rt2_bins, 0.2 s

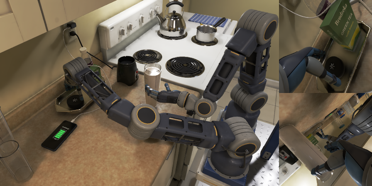R 552 102 138, 79 -62 0, 62 79 0, 75, tips 13 -4 105, 18 82 106, 3 85 106, -11 86 103. L 902 230 67, 0 0 -100, -93 37 0, 81, tips 12 12 103, 18 -90 104, 3 -90 105, -11 -91 102. Camera 263 760 686, 39 -68 -63, -87 -49 -1

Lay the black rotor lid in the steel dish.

0 109 138 132 128 128 128 1 128 128 128 128 129 128 128 128 128 128 128 128 104 129 146 128 128 128 0 128 128 128 128 128 128 128 128 128 128 128 128
